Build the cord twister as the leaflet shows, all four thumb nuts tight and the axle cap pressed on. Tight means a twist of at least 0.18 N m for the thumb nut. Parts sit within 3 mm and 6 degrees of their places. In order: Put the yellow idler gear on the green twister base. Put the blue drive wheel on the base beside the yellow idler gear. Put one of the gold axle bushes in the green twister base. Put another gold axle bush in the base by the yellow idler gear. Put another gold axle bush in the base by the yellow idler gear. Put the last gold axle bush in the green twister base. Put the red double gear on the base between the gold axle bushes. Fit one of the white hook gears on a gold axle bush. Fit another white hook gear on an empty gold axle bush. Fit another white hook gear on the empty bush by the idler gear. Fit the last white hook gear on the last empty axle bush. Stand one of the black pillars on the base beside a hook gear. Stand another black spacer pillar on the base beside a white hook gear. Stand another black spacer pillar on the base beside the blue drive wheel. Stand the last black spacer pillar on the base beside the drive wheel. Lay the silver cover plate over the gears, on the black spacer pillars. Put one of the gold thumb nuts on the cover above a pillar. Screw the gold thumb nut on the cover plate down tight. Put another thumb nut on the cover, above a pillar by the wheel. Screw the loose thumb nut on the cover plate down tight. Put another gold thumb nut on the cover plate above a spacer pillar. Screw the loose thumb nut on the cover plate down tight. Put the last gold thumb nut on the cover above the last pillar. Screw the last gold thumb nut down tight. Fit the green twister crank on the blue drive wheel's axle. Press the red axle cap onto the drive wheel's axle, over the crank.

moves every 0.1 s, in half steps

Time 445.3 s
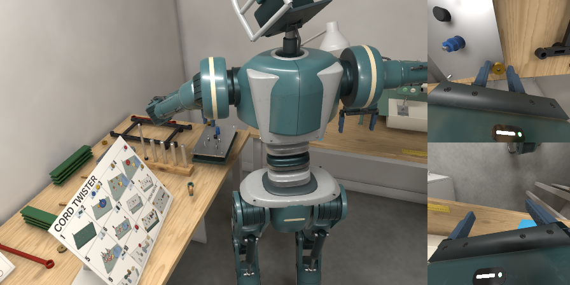C532 R628688553500600500400500497110e682608505 L482699601502600500421501561036e442645537

L500500500500440500500
L500500500500438500500
L500500500500454500500
L500500500500478500500
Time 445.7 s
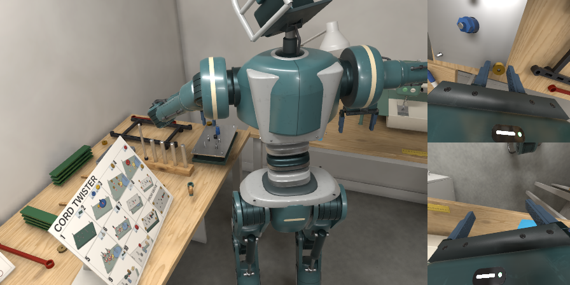C532 R628688553500600500400500497110e682608505 L482699602502600501403501523036e443648536

hold
hold
hold
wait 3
L500500500500500500497
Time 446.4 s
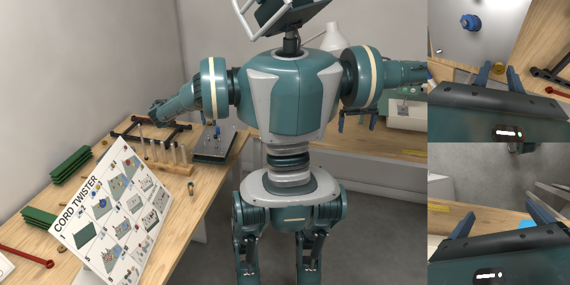C532 R628688553500600500400500497110e682608505 L482699602502600501402501521036e443648536

hold
L500500500500500500497
L500500500500500500497
L500500500500500500497
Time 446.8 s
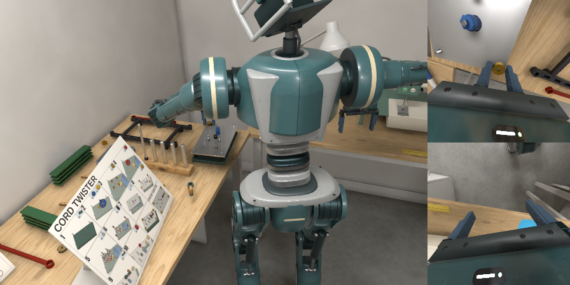C532 R628688553500600500400500497110e682608505 L482699602501600501402501521029e443648536

L500500500500500500497
L500500500500500500497
L500500500500500500497
L500500500500500500497
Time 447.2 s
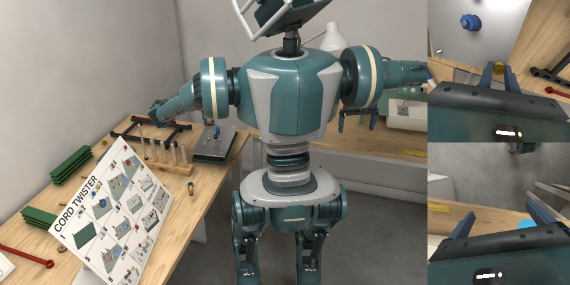C532 R628688553500600500400500497110e682608505 L482699602501600501402501521024e443648536

L500500500500500500497
hold
L500500500500500500497
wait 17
L500500500500518500500
L500500500500550500500
L500500500500572500500
